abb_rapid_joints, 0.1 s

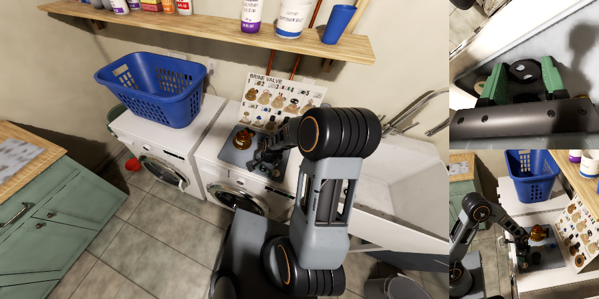R joints -18 32 120 0 28 -135, 425 119 22, 0 0 -100, 45 89 0, 46. Torso joints 530. Base. Camera 9 190 698, 55 19 -81, 32 -95 0
MoveAbsJ [-18.1,31.8,120.4,0.1,27.9,-135.2], vmax, fine, tool0;
g_MoveTo 46.4;
Set_torso [530.0];
Set_base [0.0,0.0,0.0];

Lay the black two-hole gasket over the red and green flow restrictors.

g_MoveTo 36.0;
